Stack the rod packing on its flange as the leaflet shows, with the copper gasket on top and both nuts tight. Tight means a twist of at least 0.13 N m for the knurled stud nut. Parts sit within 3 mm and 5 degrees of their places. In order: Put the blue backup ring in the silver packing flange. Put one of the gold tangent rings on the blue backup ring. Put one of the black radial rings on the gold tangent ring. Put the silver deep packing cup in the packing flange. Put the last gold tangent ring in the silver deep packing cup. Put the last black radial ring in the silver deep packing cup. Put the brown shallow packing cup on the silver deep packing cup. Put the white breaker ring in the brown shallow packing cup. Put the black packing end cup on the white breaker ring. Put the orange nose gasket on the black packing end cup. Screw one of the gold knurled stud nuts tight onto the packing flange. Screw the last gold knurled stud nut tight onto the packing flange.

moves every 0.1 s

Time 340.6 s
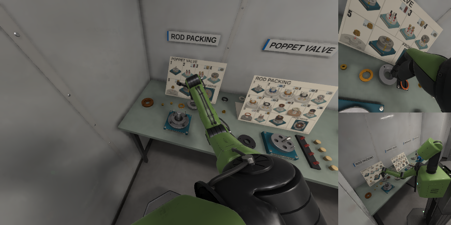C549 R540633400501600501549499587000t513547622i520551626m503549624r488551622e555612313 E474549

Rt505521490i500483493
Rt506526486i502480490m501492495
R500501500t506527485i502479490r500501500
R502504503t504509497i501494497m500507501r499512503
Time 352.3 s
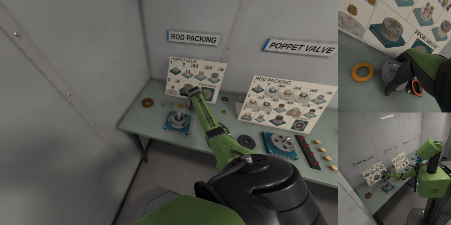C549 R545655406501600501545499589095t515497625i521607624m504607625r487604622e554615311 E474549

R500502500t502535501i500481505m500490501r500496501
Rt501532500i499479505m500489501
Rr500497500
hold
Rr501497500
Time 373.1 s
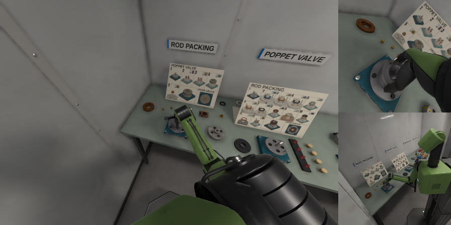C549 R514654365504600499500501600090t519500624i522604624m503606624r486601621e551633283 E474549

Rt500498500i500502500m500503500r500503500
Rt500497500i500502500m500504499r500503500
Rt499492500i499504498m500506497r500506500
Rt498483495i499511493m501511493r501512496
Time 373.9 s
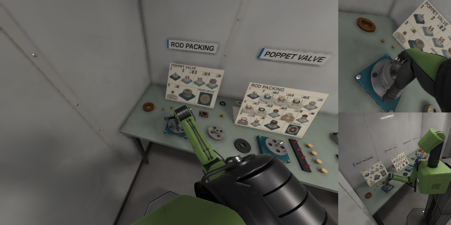C549 R514655365504600498500502600096t516482620i521616619m504614621r487613618e550633283 E474549

R500494500t499500500
R500487500501501500500t499500500
R500477500502501500500
R499468504503502500500
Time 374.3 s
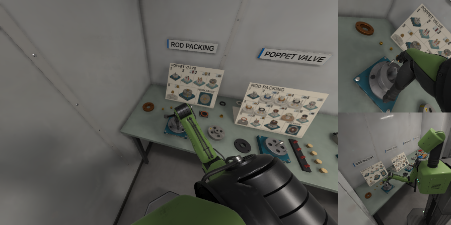C549 R514648365504600500501500600096t515482620i521612621m504613622r488613618e550632284 E474549

R496462514502503501500
R493464528501504501500
R490471542500503501500
R488478550
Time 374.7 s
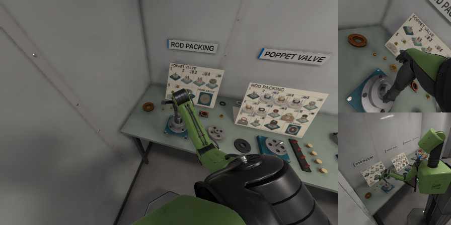C549 R511636375502600501505499600096t515482620i521612621m504613622r488613618e544627297 E474549

R487479552500500501500
R487480548500499501500
R488482540500498501500
R491487530
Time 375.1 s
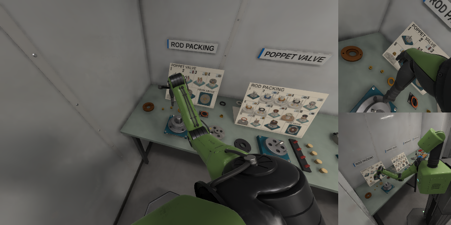C549 R505627396501600500504500600096t515482620i521612621m504613622r488613618e535615312 E474549

R494492520501498500500
R497496511
hold
R500500501
hold
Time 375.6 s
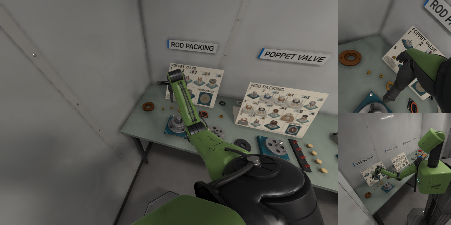C549 R504625400501600501502499600096t515482620i521612621m504613622r488613618e532611316 E474549

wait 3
R500500500
hold
hold
R499500500m500499500
Rt500501501i498499501m500488502r500493502
Rt500503502i496496502m500457493r500463500
R500500500t500505502i495494502m502437466r501434477
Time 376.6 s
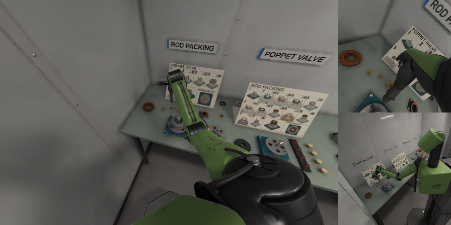C549 R504626400501600501502499600096t515482620i520612622m504604623r488608620e532611316 E474549

Rt500505502m502451457r502440451
Rm502477467r499468453
Rm501495486r501493472
Rm501498493r501500491
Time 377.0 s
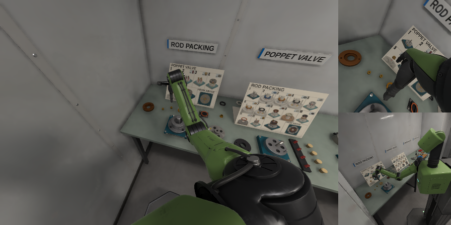C549 R504626400501600501502499600073t515487623i516606623m506544580r489540570e532611316 E474549

Rm500499495r501501496
hold
B501500497
B507500484
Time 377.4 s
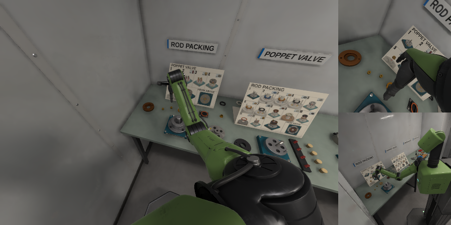C549 R504626400501600501502499600072t515487623i516606623m506543575r490541566e532611316 E474549

B514500467
R501501502 B519499456
B517499459
B511500474
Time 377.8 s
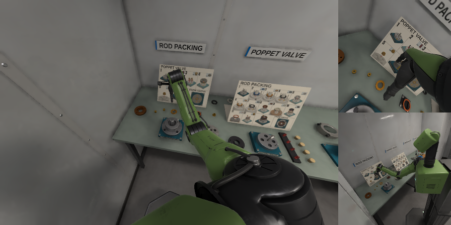C549 R505626400501600501502499600072t515487623i516606623m506543575r490541566e533611315 E474549

hold
R498497496
hold
hold
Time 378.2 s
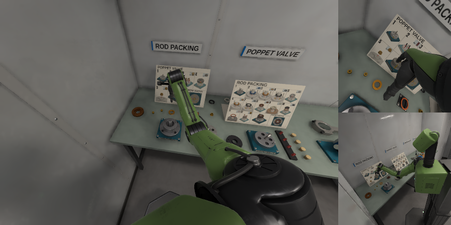C549 R504625401501600501502499600072t515487623i516606623m506543575r490541566e532611317 E474549

hold
hold
hold
hold
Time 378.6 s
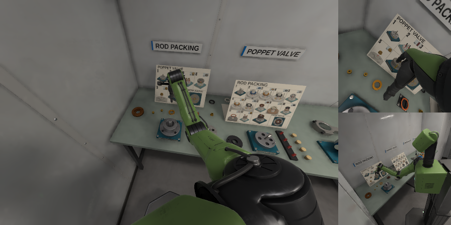C549 R504626400501600501502499600072t515487623i516606623m506543575r490541566e532611316 E474549

hold
hold
hold
hold
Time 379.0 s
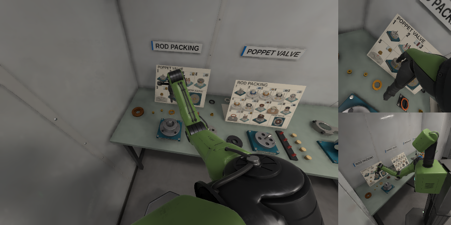C549 R504626400501600501502499600072t515487623i516606623m506543575r490541566e532611316 E474549

hold
hold
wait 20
R500505500e500505500
R500513500e500514500
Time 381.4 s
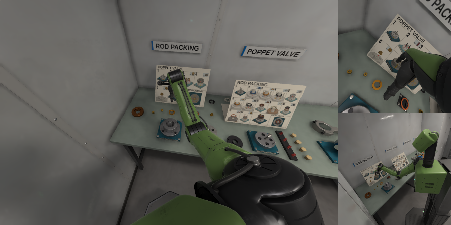C549 R504626400501600501502499600072t515487623i516606623m506543575r490541566e532611316 E474549

R500521500e500521500
R500524500e500523500
R500522500e500522500
R499515500e500516500
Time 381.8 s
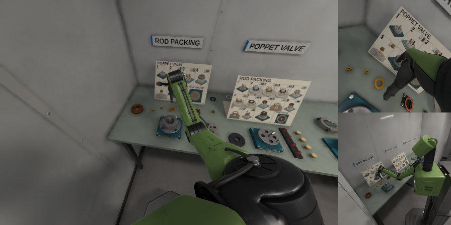C549 R504626400501600501502499600072t515487623i516606623m506543575r490541566e532613316 E474549

hold
hold
R500500499
hold
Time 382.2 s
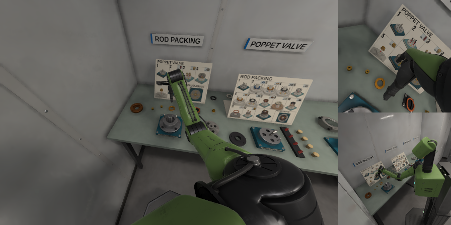C549 R504625400501600501502499600072t515487623i516606623m506543575r490541566e532611316 E474549

hold
hold
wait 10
R500505502t500503501i499494502
R499514503500499500500t500511502i499483500
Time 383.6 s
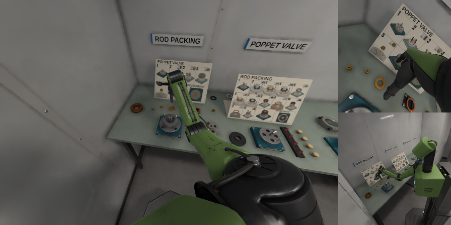C549 R504627401501600501502499600069t515489623i515602625m506543575r490541566e532612316 E474549

R499531503t501512501i500483497
R499545502500498500500t500512500i500487492
R500548500t500509496i500495492
R500542499500498500500t500510491i500496492
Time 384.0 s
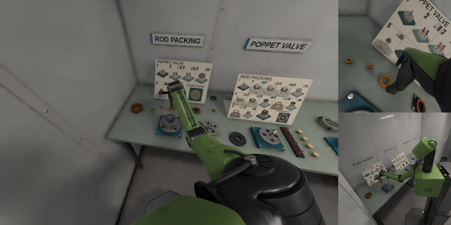C549 R504644401501600500500500600044t515505623i515584617m506543575r490541566e533616312 E474549

R501530498t500505493i500497495
R500518498t500503494
R500508499t500502498i500498500
R500503499t500506499i500495499m500500498r500500499
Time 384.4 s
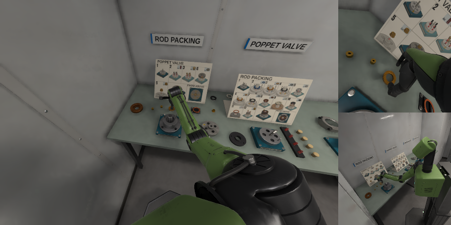C549 R504651401501600500499500600036t515511615i515581613m506543575r490541566e534618309 E474549

Rt500501499i500499500m500500499r500499500
Rt500503499i500498499m500500499r500500499
R500500500t500499496i500503500m500500501r500500501
R500504501t500499497i500503500
R500510501
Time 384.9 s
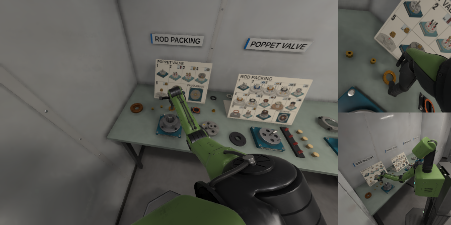C549 R504651401501600501499499600034t515513612i515581612m506543574r490540566e534618309 E474549

R500516501500499500500
R501519500
R501519500
R500516499500499500500
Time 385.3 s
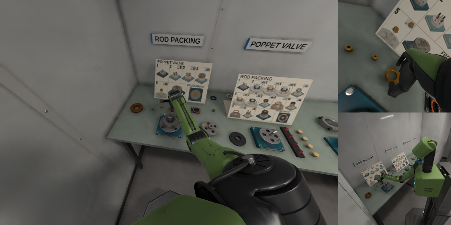C549 R504659401501600500498500600036t515512612i515582612m506543574r490540567e534619308 E474549

R499511500
R500507500
hold
hold
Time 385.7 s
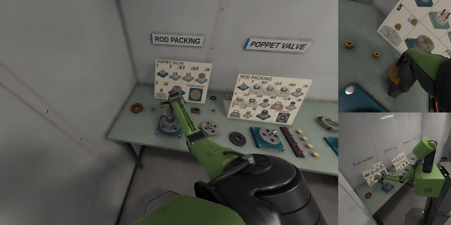C549 R504661401501600501497499600036t515512611i515582612m506543574r490540567e533619308 E474549

R501505499500500500500t501504495i501496495
R501508499t501505495i501495495
R501507499i501495496
Rt500501500i499500500
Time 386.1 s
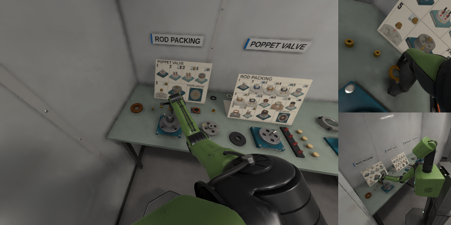C549 R504663401501600501497499600030t516516607i516578607m506543574r490540567e534620308 E474549

Rt500502500i500498500m500500499r500500499
Rt500504500i500495500m500500497r500500497
hold
Rt501505499i501494499m500500497r500500497
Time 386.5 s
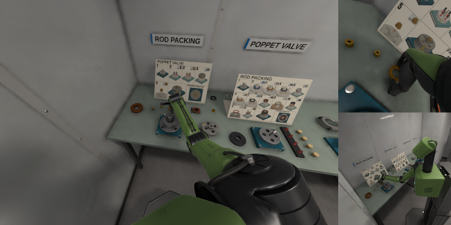C549 R504663401501600501497499600029t516517607i516577608m506543572r490540564e534620308 E474549

Rt501508498i501492498m500500497r500500497
Rt501514497i502487496m501500497r500500497
R500502499t501519495i503481493m501500497r500500497
R500498500t501519495i503480493m500500497r500500497
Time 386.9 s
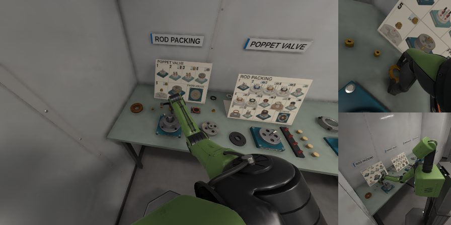C549 R504663401501600501497499600027t516518607i516577607m507543568r490541560e534620307 E474549

R500492500m500500497
R499477502500501500500t501519494m500500497r500501497
R498461502
R496448498m500501498
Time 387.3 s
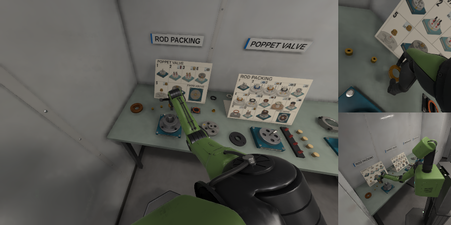C549 R504652401501600501498499600027t516518607i516577608m507544564r490541557e533618309 E474549

R494444492r500501499
R492445481500499500500
R491450470500498500500
R491459457500496500500
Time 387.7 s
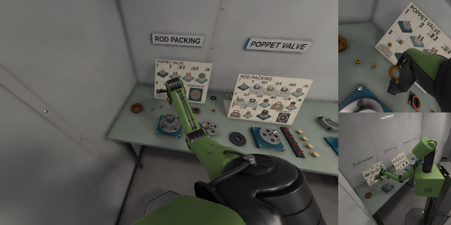C549 R501630392501600502496498600027t516518607i516577608m507544563r490542556e533617310 E474549

R493470448499495500500
R495485442499494499500
R498497440499494500500
R500509446499495500500
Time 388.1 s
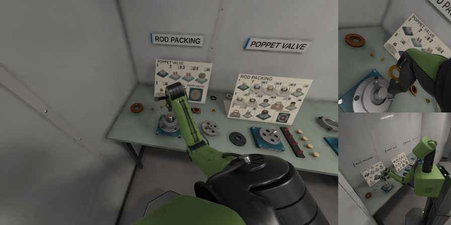C549 R500625372501600502489498599027t516518607i516577608m507544563r490542556e534625300 E474549

R501516457498496500500
R501518474
R500515488499499500500
R499509496
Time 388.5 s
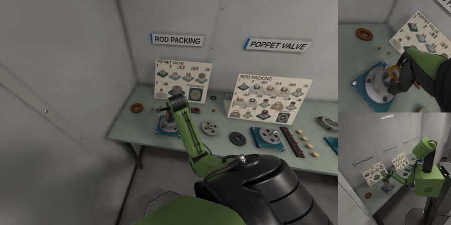C549 R500631360501600501486499599027t516518607i516577608m507544563r490542556e537631290 E474549

hold
hold
hold
R499501499500500500500
R500502497
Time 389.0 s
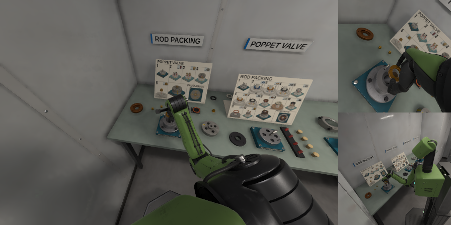C549 R500632360500600501485499599027t516518607i516577608m507544563r490542556e537631289 E474549

R500504496500499500500
R500505497
R499506499
R500506500
